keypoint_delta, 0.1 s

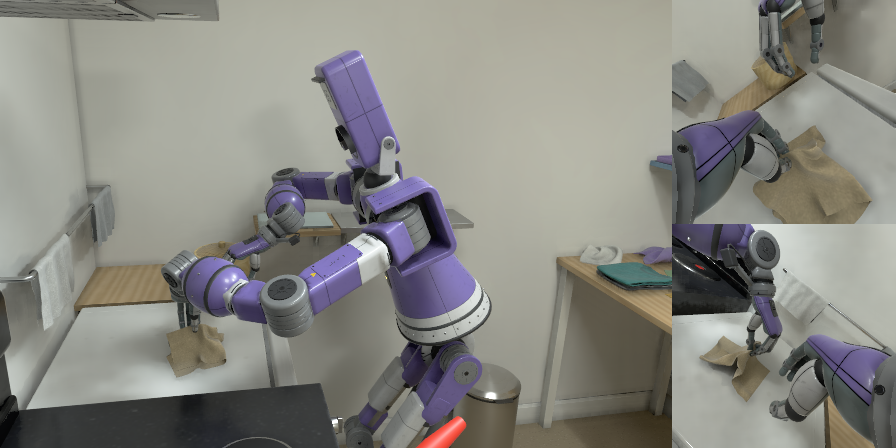R -253 587 1366, -24 97 -10, -88 -26 -39, 40, tips 15 20 124, 21 74 126, 4 74 125, -13 75 122. L -339 655 1240, 1 100 -1, 24 -1 -97, 0, tips 17 -47 121, 21 -58 125, 4 -56 124, -13 -53 122. Base. Camera 724, 1 29 96, 100 -2 0

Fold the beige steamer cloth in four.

R516528464481498494483488498t500500500i500500500 L499497501t501485493i499514495m500505498r500500500 B500500500
